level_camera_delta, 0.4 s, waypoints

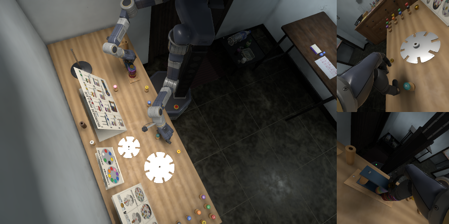R -117 1257 843, 0 100 0, 89 0 46, 15, tips 12 33 123, 24 60 125, 7 65 125, -10 42 56, -22 42 51. L 132 1282 306, 0 100 0, -69 0 72, 28, tips 16 -17 107, 16 -77 108, 6 -43 74, -10 -40 66, -21 -39 59. Base. Camera 1393, 12 93 35, 99 -13 0

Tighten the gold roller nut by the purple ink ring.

R500500499500507500486t509527488i497488495m499484493r499500499l500500500 L500500500500500500499t500500500i500500499m500500500r500500500l500501500 B500500500
